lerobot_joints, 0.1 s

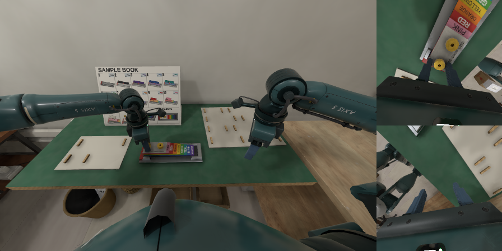R joints 76 68 -67 133 -87 101 11, 327 -253 1027, 0 0 -100, 80 -60 0, 66. L joints 95 30 -104 99 -88 78 165, 456 104 947, 0 0 -100, -99 -13 0, 34. Torso joints 426. Base. Camera 111 -13 1359, 72 -11 -68, -16 -99 0
{"right_j1.pos": 76.2, "right_j2.pos": 68.0, "right_j3.pos": -66.9, "right_j4.pos": 132.9, "right_j5.pos": -86.6, "right_j6.pos": 100.9, "right_j7.pos": 10.8, "right_grip.pos": 60, "left_j1.pos": 94.6, "left_j2.pos": 30.3, "left_j3.pos": -104.1, "left_j4.pos": 98.7, "left_j5.pos": -87.8, "left_j6.pos": 77.7, "left_j7.pos": 165.4, "left_grip.pos": 31, "t1.pos": 426.0, "forward.pos": 0.0, "left.pos": 0.0, "turn_left.pos": 0.0}

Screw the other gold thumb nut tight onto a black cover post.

{"right_j1.pos": 76.2, "right_j2.pos": 68.0, "right_j3.pos": -66.9, "right_j4.pos": 132.9, "right_j5.pos": -86.6, "right_j6.pos": 100.9, "right_j7.pos": 10.8, "right_grip.pos": 60, "left_j1.pos": 94.6, "left_j2.pos": 30.2, "left_j3.pos": -104.1, "left_j4.pos": 98.7, "left_j5.pos": -87.8, "left_j6.pos": 77.7, "left_j7.pos": 165.5, "left_grip.pos": 29, "t1.pos": 426.0, "forward.pos": 0.0, "left.pos": 0.0, "turn_left.pos": 0.0}
